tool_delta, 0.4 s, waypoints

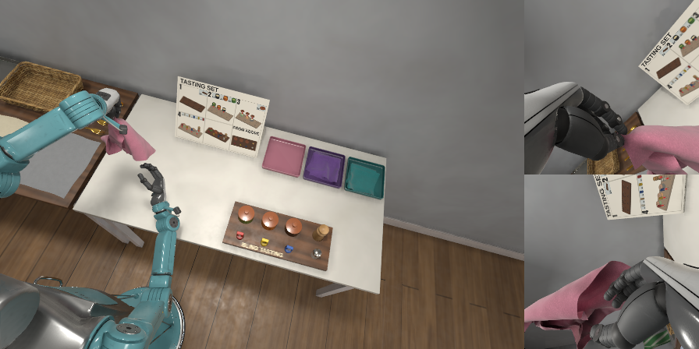R -342 972 491, -52 -80 29, 3 33 95, 37, tips 15 21 124, 21 73 125, 4 72 125. L -385 737 558, -25 96 12, -8 11 -99, 0, tips 15 -44 123, 26 -52 125, 3 -53 124. Base. Camera 2051, 9 89 46, 100 -10 0

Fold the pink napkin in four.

R511509521498519508501t500501500i500501500m500501500 L513500496502500499500t503481491i494514493m501504497 B501500500
